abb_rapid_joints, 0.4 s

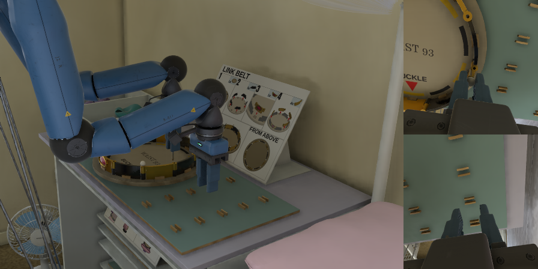R joints 11 2 107 0 -109 -11, 437 -286 112, 0 0 -100, 0 -100 0, 30. L joints -31 21 82 0 -103 31, 493 -33 115, 0 1 -100, 0 -100 -1, 13. Torso joints 723. Base. Camera -214 -1191 648, 54 77 -34, 82 -57 2
T_ROB_R: MoveAbsJ [11.1,2.3,106.8,0.0,-109.1,-11.0], vmax, fine, tool0;
T_ROB_R: g_MoveTo 29.8;
T_ROB_L: MoveAbsJ [-31.1,21.0,82.1,-0.3,-103.2,31.1], vmax, fine, tool0;
T_ROB_L: g_MoveTo 13.2;
Set_torso [723.5];
Set_base [0.0,0.0,0.0];

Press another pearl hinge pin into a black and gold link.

T_ROB_L: MoveAbsJ [-31.8,21.5,81.2,-0.2,-102.6,31.7], vmax, fine, tool0;
T_ROB_L: g_MoveTo 0.2;
Set_base [0.0,0.1,0.0];
